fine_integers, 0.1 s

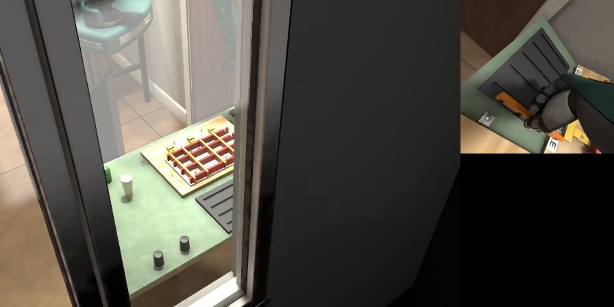R 533 159 57, -4 -41 -91, 58 73 -36, 3, tips 14 28 126, 21 45 118, 4 49 120. Base. Camera 1104 -1374 1257, -29 69 -66, 92 39 1
53269,15872,5675,9197,28379,-6290,343,1400,2832,12602,2136,4489,11788,391,4862,11989,0,0,0

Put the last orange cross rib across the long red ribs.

53729,10865,7229,9133,28324,-6971,0,1450,3792,12408,2034,4282,11685,411,4707,11892,-1,0,-2
